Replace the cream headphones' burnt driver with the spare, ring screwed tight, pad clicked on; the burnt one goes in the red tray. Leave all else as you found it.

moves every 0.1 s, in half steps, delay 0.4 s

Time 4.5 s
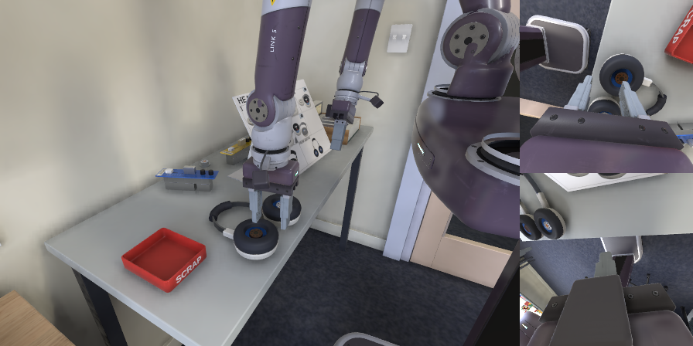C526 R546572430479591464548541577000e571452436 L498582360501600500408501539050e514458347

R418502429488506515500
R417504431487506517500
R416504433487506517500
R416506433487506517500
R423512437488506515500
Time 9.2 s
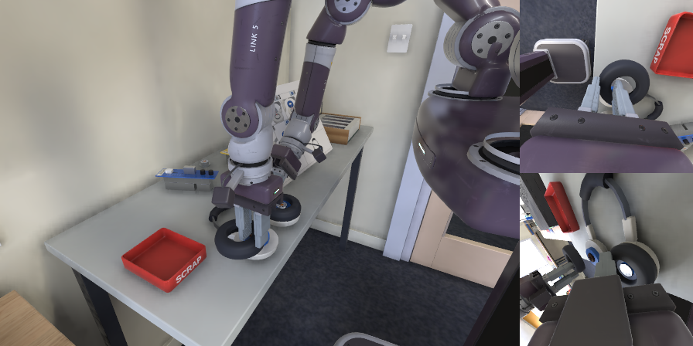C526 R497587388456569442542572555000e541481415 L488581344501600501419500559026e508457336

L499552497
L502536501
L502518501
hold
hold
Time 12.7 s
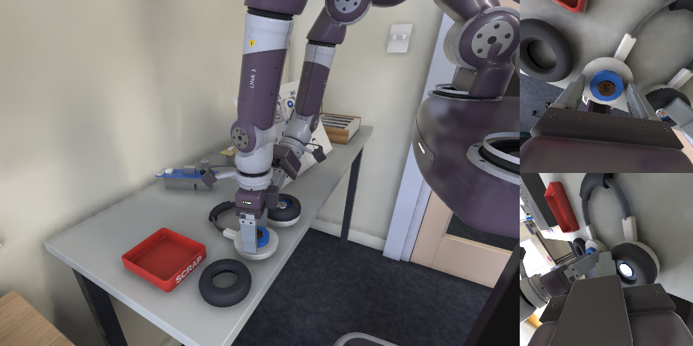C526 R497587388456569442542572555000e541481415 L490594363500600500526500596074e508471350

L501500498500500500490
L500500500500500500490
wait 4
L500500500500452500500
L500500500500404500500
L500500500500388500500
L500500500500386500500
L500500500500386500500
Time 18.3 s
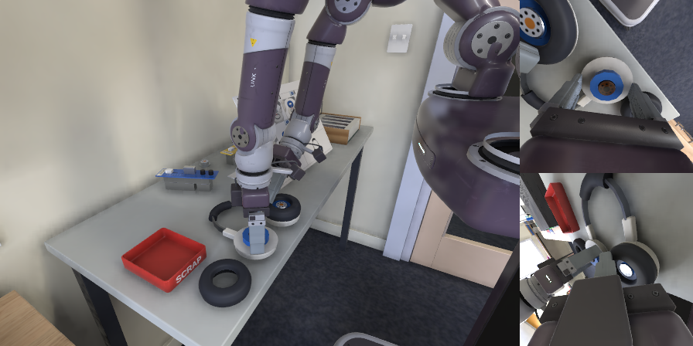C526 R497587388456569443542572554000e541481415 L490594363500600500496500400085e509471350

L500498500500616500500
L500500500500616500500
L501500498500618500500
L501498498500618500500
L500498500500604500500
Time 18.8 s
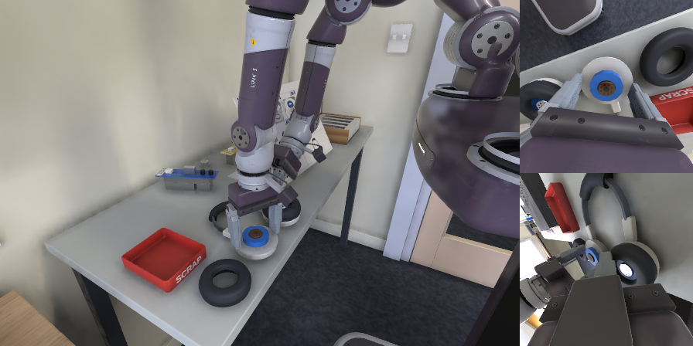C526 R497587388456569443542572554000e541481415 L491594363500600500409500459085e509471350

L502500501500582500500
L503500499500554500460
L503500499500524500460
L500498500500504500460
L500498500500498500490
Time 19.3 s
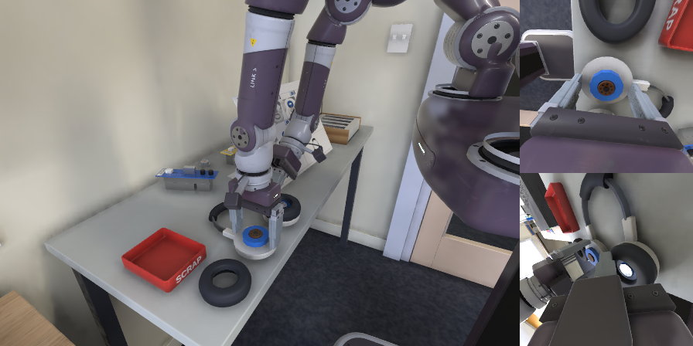C526 R497587388456569443542572554000e541481415 L490594363500600500421500562085e508471349

L500498500500474500490
L500498500500428500490
L500498500500398500500
L500498500500390500500
L500498500500388500500
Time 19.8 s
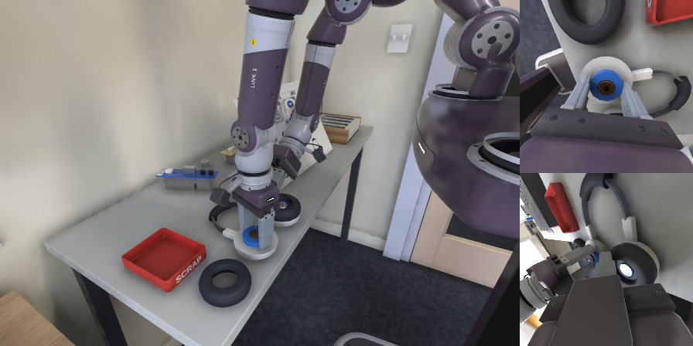C526 R497587388456569443542572555000e541481415 L490594363500600500439500579056e509471350

L501498498500388500500
L501498498500388500500
L501498498500388500500
L500498500500388500500
L500498500500388500500
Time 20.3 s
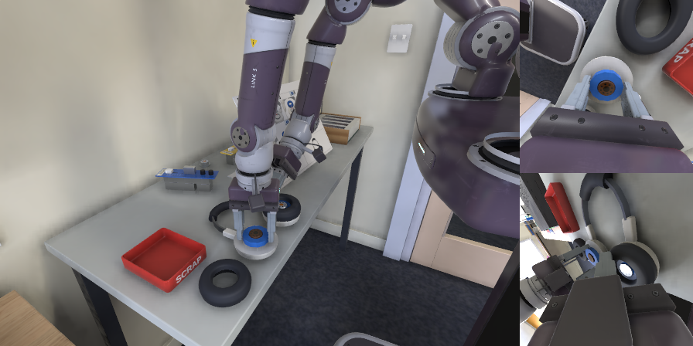C526 R497587388456569443542572554000e541481415 L490594363500600500400500502056e509471349

L500498500500388500500
L500498500500388500500
L500498500500388500500
L500498500500388500500
L500498500500388500500
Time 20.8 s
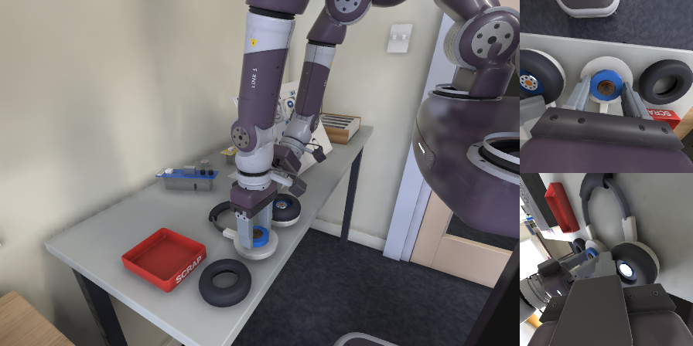C526 R497587388456569443542573554000e541481415 L491594363500600500450500413056e509471349

L500498500500388500500
L500498500500388500500
L500498500500388500500
L500498500500388500500
L501498498500388500500
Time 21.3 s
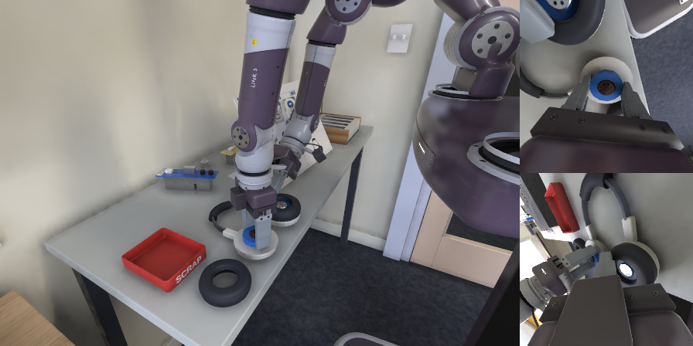C526 R497587388456569443542572554000e541481415 L490594363500600500552500415056e509471349

L501498498500388500500
L500498500500388500500
L500498500500414500500
L500498500500458500500
hold
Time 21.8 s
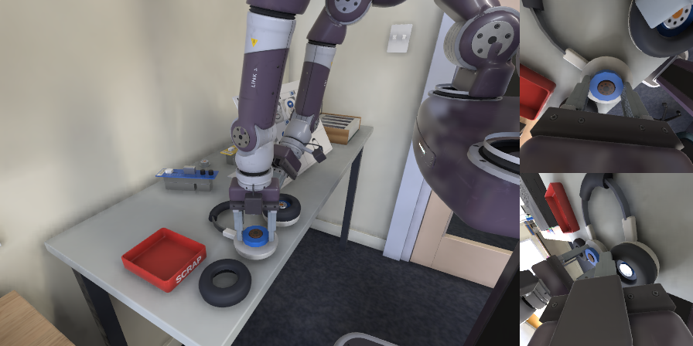C526 R497587388456569443542573554000e541481415 L490594363500600500600500505056e509471349

hold
L500498500500502500515
L500498500500502500510
hold
hold
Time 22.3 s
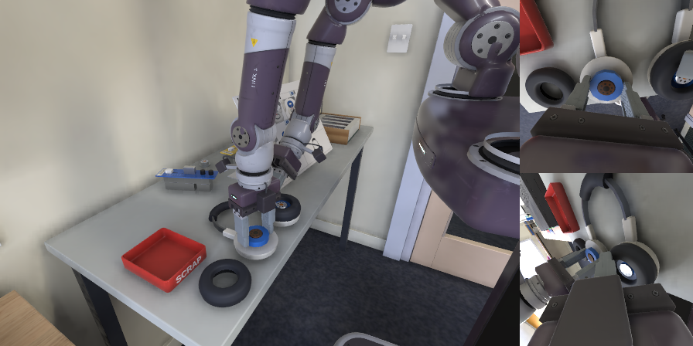C526 R497587388456569443542572554000e541481415 L490594363500600500579500562056e509471349

L503500499500508500519
L503500499500548500500
L503500499501594498500
L503498499501614498500
L500498500500616500500
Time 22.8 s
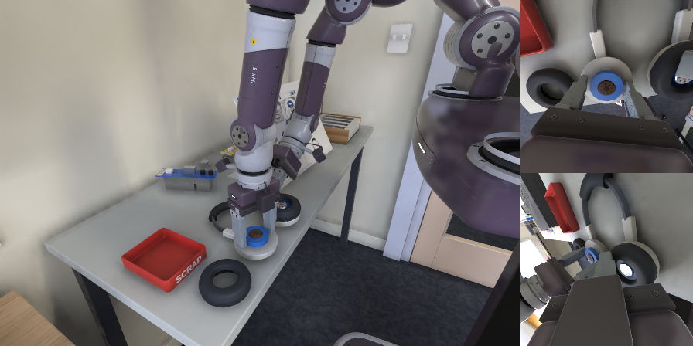C526 R497587388456569443542572554000e541481415 L490593363500600500579500561066e509471349

L500500500500616500500
L502500501500618500500
L502498501500618500500
L500498500500616500500
L500500500501616498500
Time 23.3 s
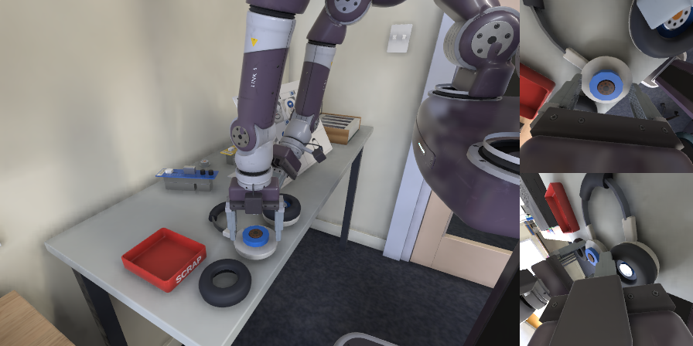C526 R497587388456569443542572554000e541481415 L490593363500600500600500496085e509471349

L501500498501616498500
L501498498500616500500
L500498500502616501500
L500500500500616500500
L500500500500616500500
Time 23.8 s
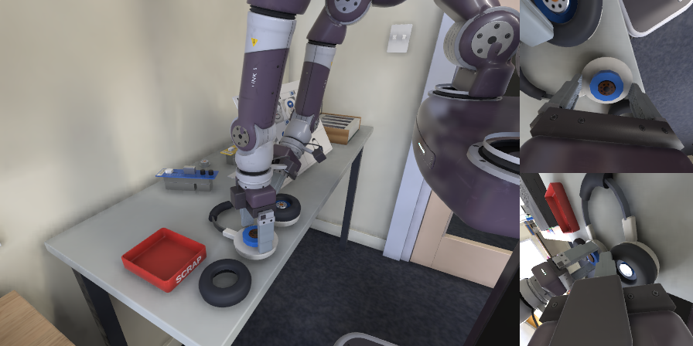C526 R497587388456569443542572554000e541481415 L491594363500600500540500408085e509471349

L500498500500618500500
L501498498500618500500
L503498499500616500500
L500498500500616500500
L500500500500616500500
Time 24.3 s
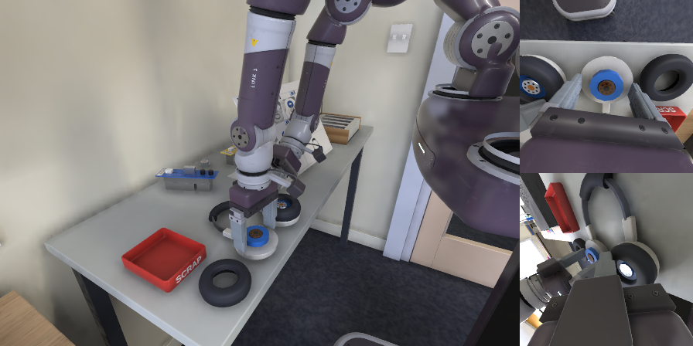C526 R497587388456569443542572554000e541481415 L490594363500600500427500431085e509471349

L500500500500612500500
L503498499500594500500
L503498499502570501460
L500500500502538501460
L500500500500512500460
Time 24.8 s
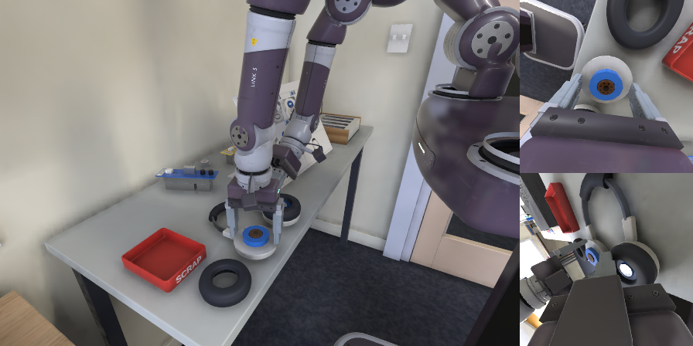C526 R497587388456569443542572554000e541481415 L490594363501600500407501535085e509471349

L500498500500502500490
L500498500500492500490
L500498500500452500490
L500498500500410500500
L502498501498390499500
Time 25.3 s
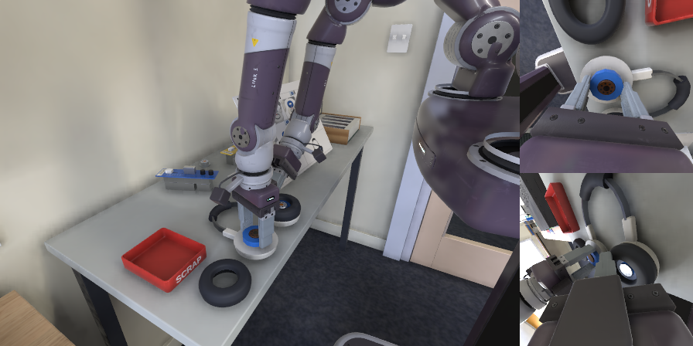C526 R497587388456569443542572554000e541481415 L490594363500600500439500579056e509471349

L502498501498388499500
L502498501500388500500
L502498501500388500500
L502498501500388500500
L502498501500388500500
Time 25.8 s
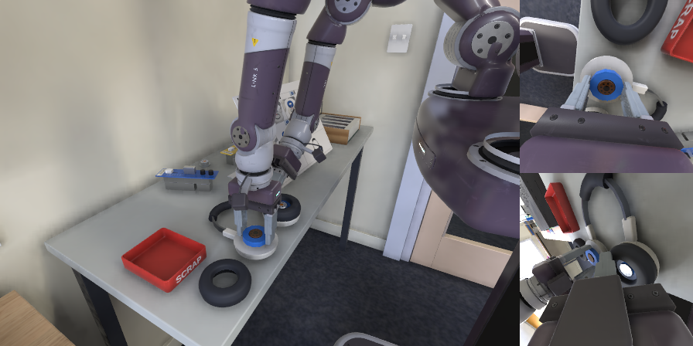C526 R497587388456569443542572554000e541481415 L490593363500600500406500533056e509471349

L502498501500388500500
L502498501500388500500
L502498501500388500500
L502498501500388500500
L502498501500388500500
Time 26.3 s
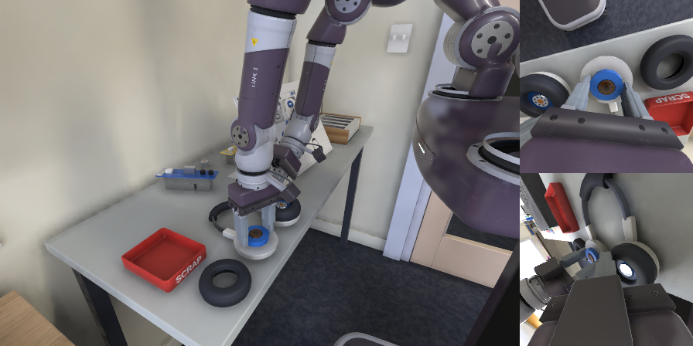C526 R497587388456569443542572555000e541481415 L490593363500600500426500433056e509471349

L502498501500388500500
L502498501500388500500
L502498501500388500500
L501498503500388500500
L501498503500388500500
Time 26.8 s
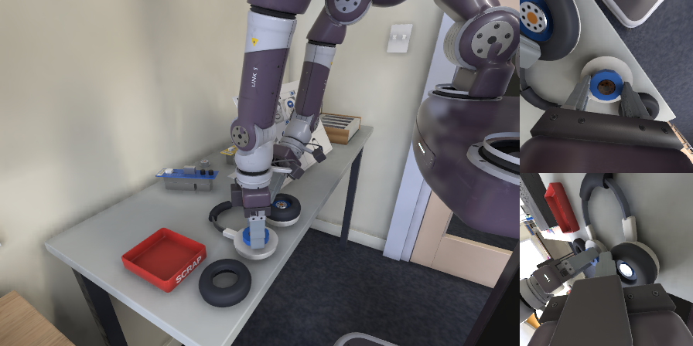C526 R497587388456569443542572555000e541481415 L490593363500600500512500401056e509471349

L501498503500388500500
L502498501500388500500
L502498501500388500500
L502498501500396500500
L502498501500436500500
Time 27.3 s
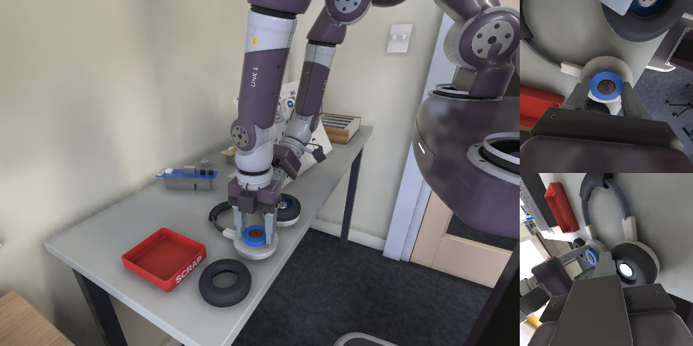C526 R497587388456569443542572555000e541481415 L490593363500600500596500474056e510471349

L502498501500478500500
L502498501500496500500
hold
hold
L502498501500500500515
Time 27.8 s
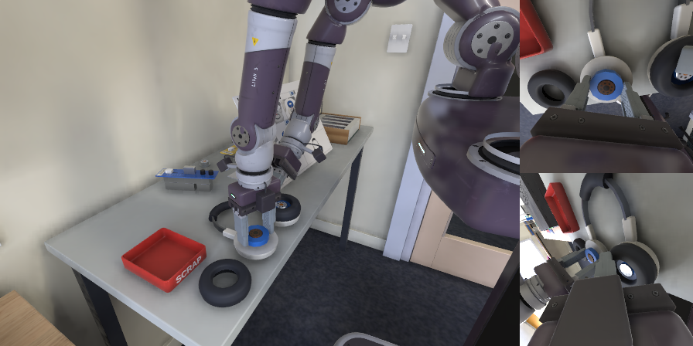C526 R497587388456569443542572555000e541481415 L490593363500600500580500560056e510471349

L502498501500500500510
hold
hold
L500498500500510500519
L500498500500550500500
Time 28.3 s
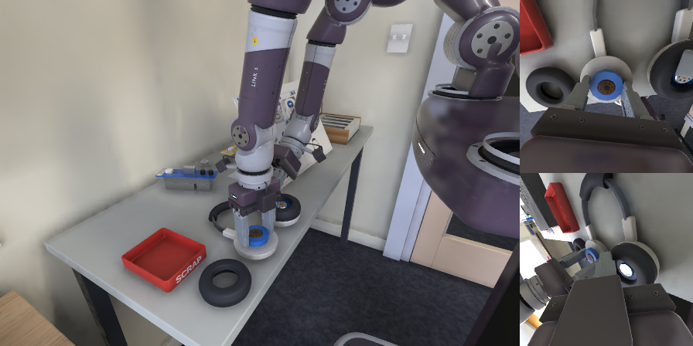C526 R497587388456569443542572555000e541481415 L490593363500600500578500562069e510470349

L500500500500594500500
L501500498500614500500
L501500498501616498500
L500500500501616498500
L500500500500616500500
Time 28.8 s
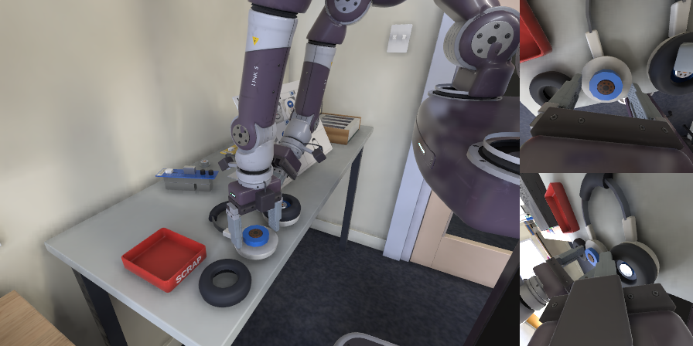C526 R497587388456569443542572555000e541481415 L491593363500600500588500548085e510470349

L502498501502618501500
L502498501502618501500
L501498498500616500500
L501500498498616499500
L500500500500616500500
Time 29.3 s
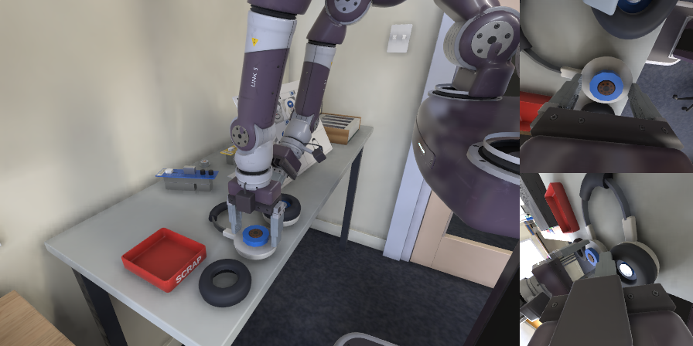C526 R497587388456569443542572555000e541481415 L490593363500600500583500444085e510471349

L500498500500616500500
L501498498500616500500
L501500498500616500500
L501500498500616500500
L500498500500616500500
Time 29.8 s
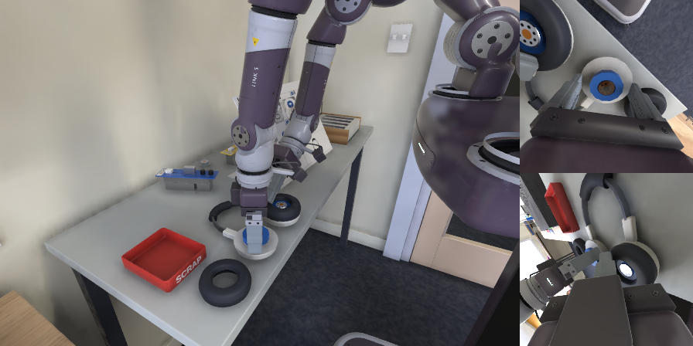C526 R497587388456569443542572555000e541481415 L491593363500600500485500401085e510471349

L500498500500616500500
L501498498500618500500
L503498499500618500500
L503498499500612500500
L500500500500594500500
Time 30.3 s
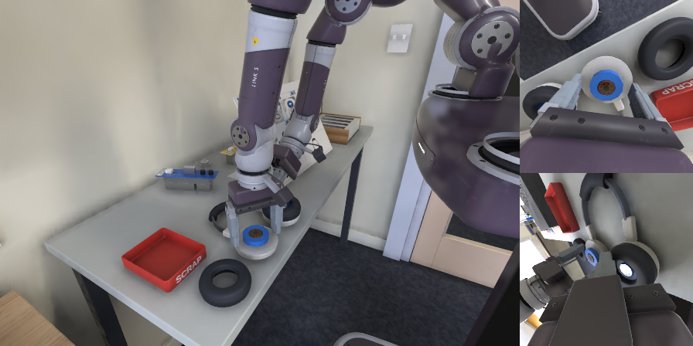C526 R497587388456569443542572555000e541481415 L490593363500600500405500469085e510471349

L500500500500570500460
L500500500500538500460
L501498498500512500460
L500498500500500500490
L500498500500490500490
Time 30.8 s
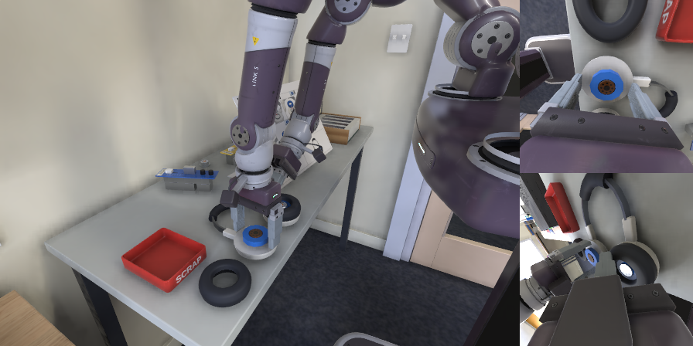C526 R497587388456569443542572555000e541481415 L490593363501600500426501567085e510471349

L501498498500452500490
L501498498500410500500
L501500498499392502500
L501500498499390502500
L503500499500390500500
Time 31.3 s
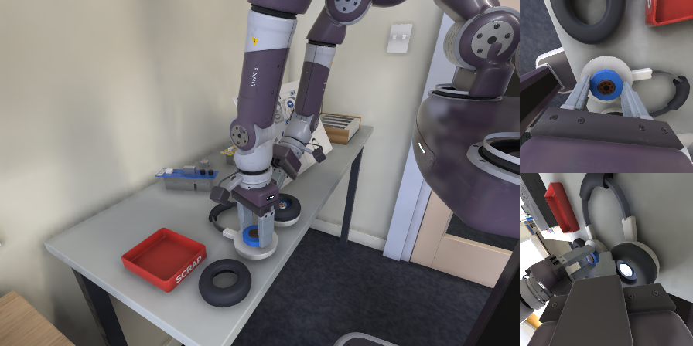C526 R497587388456569443542572555000e541481415 L490593363501600500438501578056e510471349

L503500499500388500500
L503500499500388500500
L503500499500390500500
L503500499498390499500
L503500499498388499500
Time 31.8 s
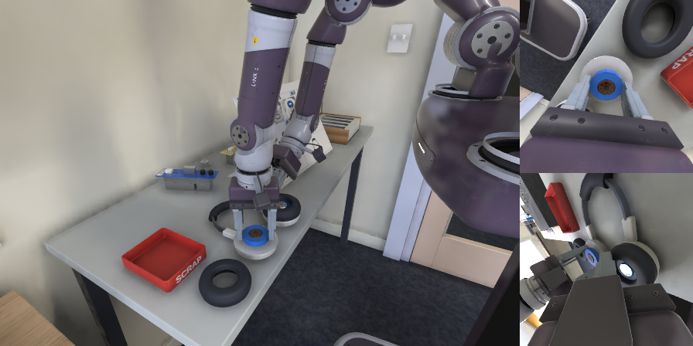C526 R497587388456569443542572555000e541481415 L490593363501600500400501492056e510471348

L503500499498388499500
L503500499498390499500
L503500499498390499500
L503500499498388499500
L503500499498388499500
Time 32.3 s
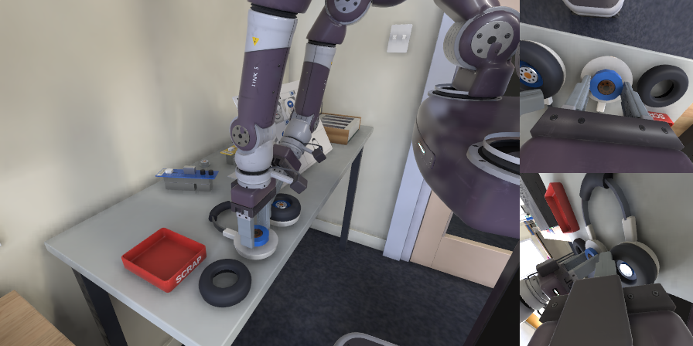C526 R497587388456569443542572555000e541481415 L490593363500600500449501414056e510470348

L502500501498390499500
L502500501499388497500
L502498501501388498500
L502494501501388498500
L502490501501398498500
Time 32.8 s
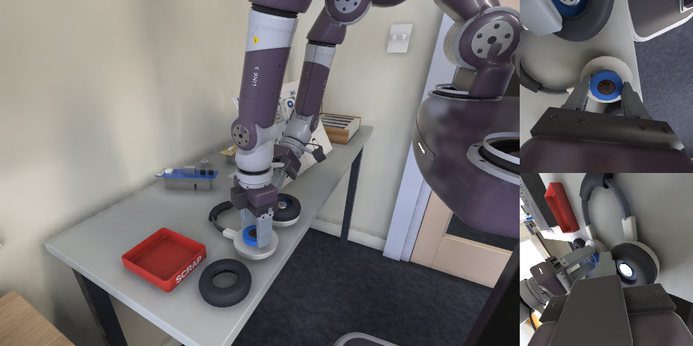C526 R497587388456569443542572555000e541481415 L490593363500600500560500420056e510470349

L502492501500436500500
hold
hold
L500498500500500500500
L501496498
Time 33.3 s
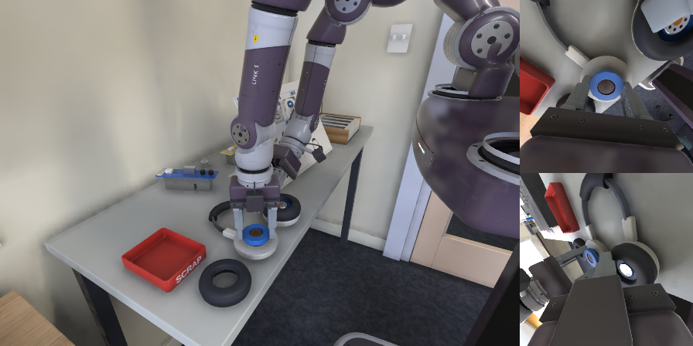C526 R497587388456569443542572555000e541481415 L491592363500600500600500502056e510470348

L501486498
L499474504500504500500
L490468520500518500500
L480468542500534500500
L472482569498552499500
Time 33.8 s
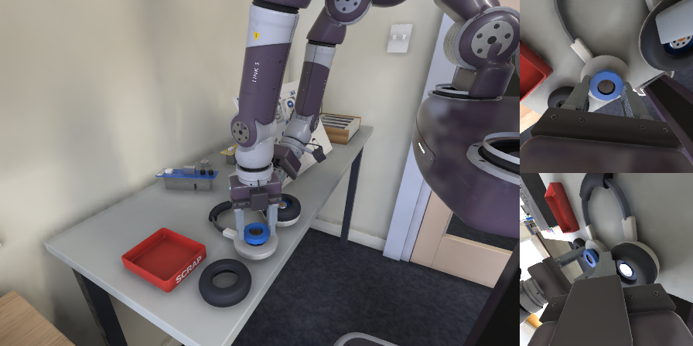C526 R497587388456569443542572555000e541481415 L491591363500600500598500520056e510469348

L468498586500566500500
L470516581502564501500
L474534565502552501500
L482552536502530501500
L494562511
